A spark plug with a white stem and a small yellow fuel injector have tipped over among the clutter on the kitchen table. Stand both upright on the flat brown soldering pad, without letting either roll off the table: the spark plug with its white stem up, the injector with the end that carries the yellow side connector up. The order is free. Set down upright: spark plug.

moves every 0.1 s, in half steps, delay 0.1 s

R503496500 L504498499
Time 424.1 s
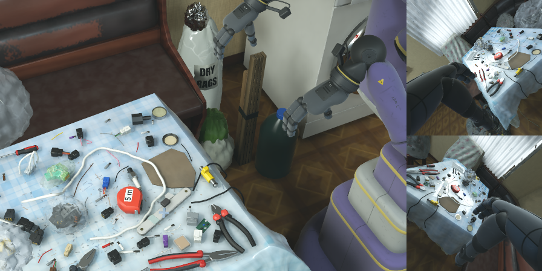C548 R536763562500600500410500456082t517489604i526592607m507592607e589733640 L572750484500600500590500544083t517511604i526408607m507408607e639753458

hold
L503496500
Re496508498 Le487484469
R503496497 Le480470444
Re493512498 Le481474449
Re493512498 Le481476459
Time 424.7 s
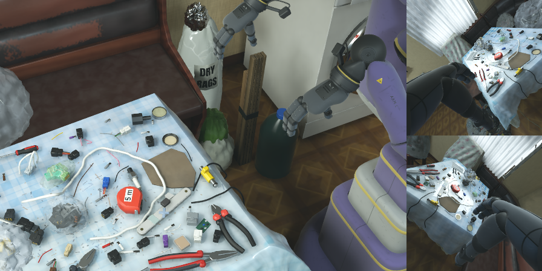C548 R536763562500600500410500456082t517489604i526592607m507592607e589734640 L572750484500600500590500544083t517511604i526408607m507408607e637750452

Re492514499 Le481476461
Re490518498 Le479476463
Re489520496 Le479478465
R503494500e487522497 L503494497e480478470
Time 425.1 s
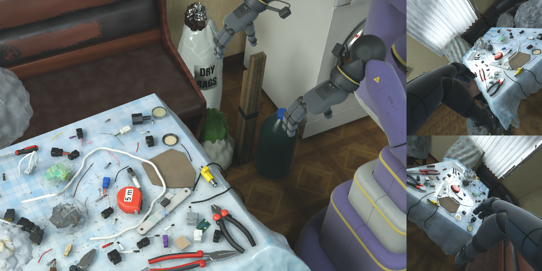C548 R536763562500600500410500456082t517489604i526592607m507592607e587737640 L572749484500600500590500544083t517511604i526408607m507408607e633745443

Re487522497 Le480480473
Re486526496 Le480482475
Re484528493 Le481482477
Re484528493 Le481482480
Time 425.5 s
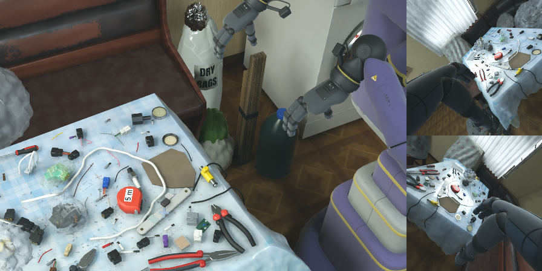C548 R536763562500600500410500456082t517489604i526592607m507592607e585741639 L572749484500600500590500544083t517511604i526408607m507408607e629740437

Re482528494 Le482484481
Re481530493 Le483486483
Re480530491 Le484486484
Re480530491 Le486488486
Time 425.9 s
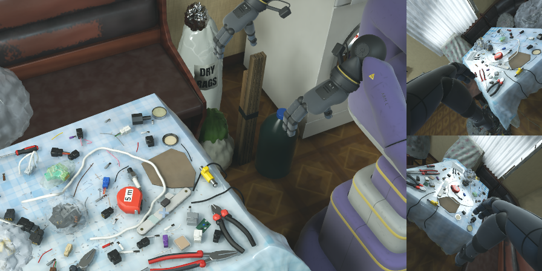C548 R536763562500600500410500456082t517489604i526592607m507592607e581747638 L572749484500600500590500544083t517511604i526408607m507408607e625737433

Re478532489 Le487490487
Re477532488 Le487492490
Re476534486 Le488494492
Re474532485 Le490494491
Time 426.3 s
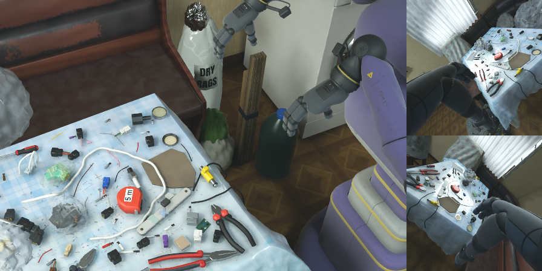C548 R536763562500600500410500456082t517489604i526592607m507592607e577754637 L572749484500600500590500544083t517511604i526408607m507408607e622734430

Re473534483 Le489496493
Re473532483 Le491498495
Re473530483 Le491498495
Re472532482 Le492500496
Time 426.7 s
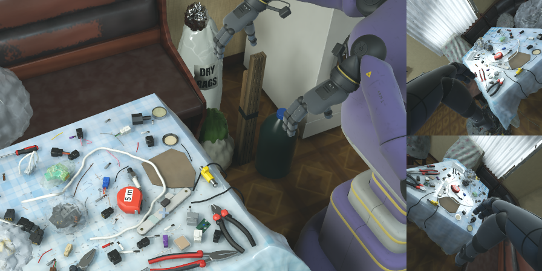C548 R536763562500600500410500456082t517489604i526592607m507592607e572760634 L572749484500600500590500544083t517511604i526408607m507408607e619733429

Re472530479 Le492502496
Re473528481 L503498500e493502498
R504498499e473526481 Le495504497
Re473524481 Le495506497
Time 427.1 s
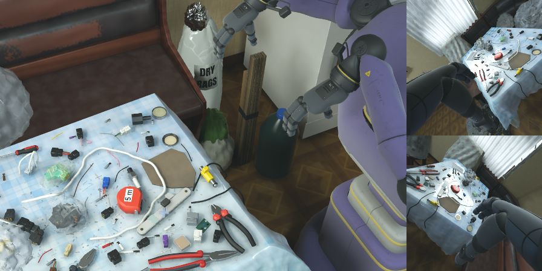C548 R536763562500600500410500456082t517489604i526592607m507592607e566766630 L572749484500600500590500544083t517511604i526408607m507408607e618733428

R502498499e475522482 L503498497e495506497
R502498499e479518484 Le496504498
Re483514486 Le497504497
Re485512489 Le499504498
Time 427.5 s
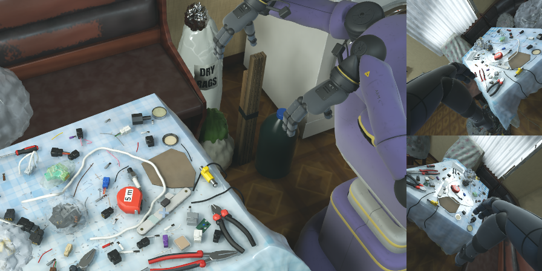C548 R536763562500600500410500456082t517489604i526592607m507592607e561771627 L572749484501600500590500544083t517511604i526408607m507408607e617734428

Re488510492 L503500500e499504498
R502500499 Le497508497
hold
hold
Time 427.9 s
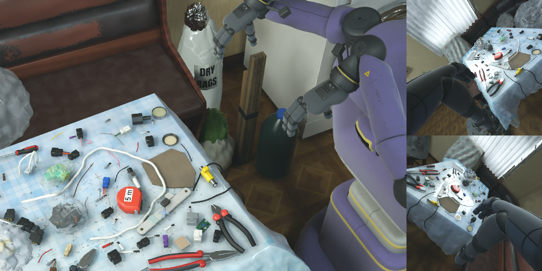C548 R536763562500600500410500456082t517489604i526592607m507592607e559772625 L572749484500600500590500544083t517511604i526408607m507408607e616734428

hold
hold
hold
hold
hold
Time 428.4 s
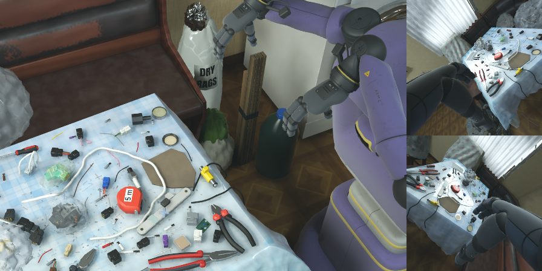C548 R536763562500600500410500456082t517489604i526592607m507592607e559772625 L572749484500600500590500544083t517511604i526408607m507408607e616734428

R489504483t500511501i500488500m500488500e492500491
R470512467501500502500e487496485
R452518449t500512501i500488500m500488500e481488477
R442522436503500503500t500512500i500489500m500489500e477482470
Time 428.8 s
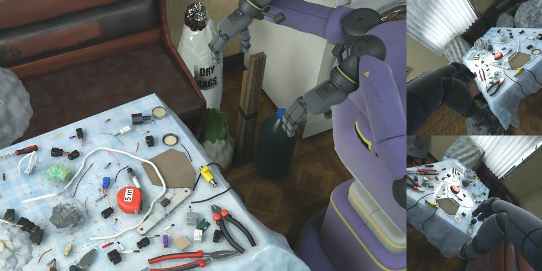C548 R531765557500600501410500456068t517498606i526582607m507582607e558772624 L572749484501600500590500544083t517511604i526408607m507408607e616734428

R435526432503500503500t500512500i500488500m500488500e475480461
R434526433503500503500t500513500i500488500m500488500e472492451
R432526434503500503500t500503500i500498500m500499500e470506439
R431528435504500505500t501515498i500491498m500496499
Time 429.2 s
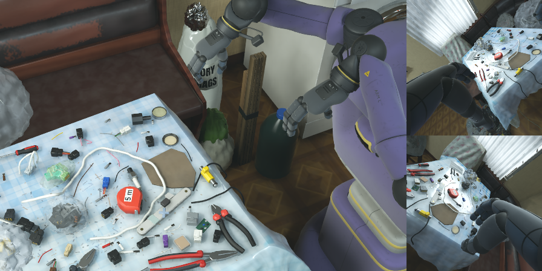C548 R517771543499600503410500456042t517512606i526569607m507569607e553768616 L572749484500600500590500544083t517511604i526408607m507408607e616734428

R426528436t500502500i500496500m500496500
R423530436504500505500t500503500
R422532435504500505500t500508499i500492499m500495500
R427532434502498506500t500501500i500499500m500499500
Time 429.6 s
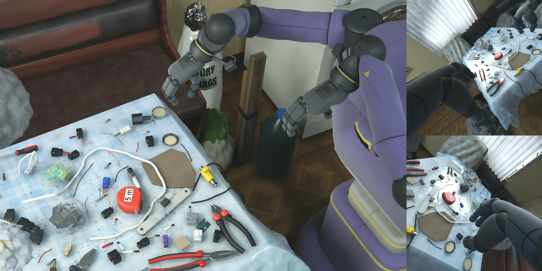C548 R500778529497600506410500456033t517516605i526565607m507565607e547770601 L572749484500600500590500544083t517511604i526408607m507408607e616734428

R431536435502498506500t500498500
R433540436504500505500
R439548439504500505500
R444554442504500505500i500501500m500501500
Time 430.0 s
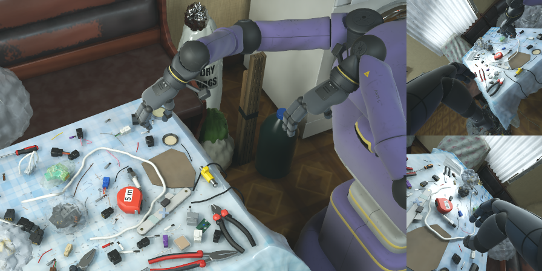C548 R485787515494599509410499456032t517517605i526564606m507564606e545771584 L572749484500600500590500544083t517511604i526408607m507408607e616734428

R448564450
R453574456501500504500
R469576472501500504500
R483572483
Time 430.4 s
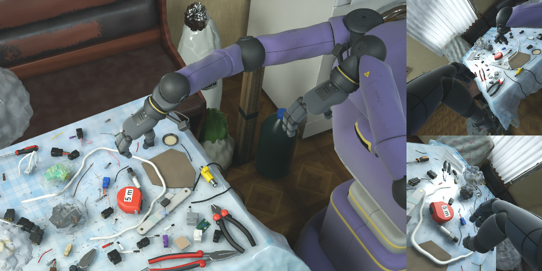C548 R473802505492599511410498456033t517516605i526565606m507565606e546772568 L572749484500600500590500544083t517511604i526408607m507408607e616734428

R492558491
R499542496
R503524497501500502500
R504510499
